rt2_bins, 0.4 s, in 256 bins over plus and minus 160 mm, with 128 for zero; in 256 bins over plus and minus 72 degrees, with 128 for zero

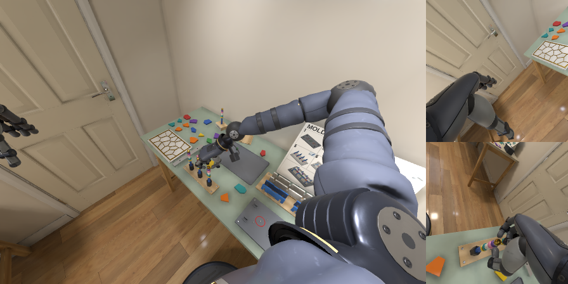R 457 -220 146, 0 0 -100, 46 89 0, 12, tips 17 27 106, 18 66 108, 6 43 74, -10 40 66, -21 39 59. L 549 217 439, 0 0 -100, -100 0 0, 96, tips 15 12 123, 21 -106 124, 4 -106 125, -13 -107 122, -28 -104 102. Base. Head -31 44. Camera 121 -42 669, 62 -37 -69, -51 -86 0

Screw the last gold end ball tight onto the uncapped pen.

0 127 129 128 128 128 178 221 128 128 128 128 128 128 128 128 128 128 128 128 128 128 128 128 128 128 128 128 128 0 128 128 128 128 128 128 128 128 128 128 128 128 128 128 128 128 128 128 128 128
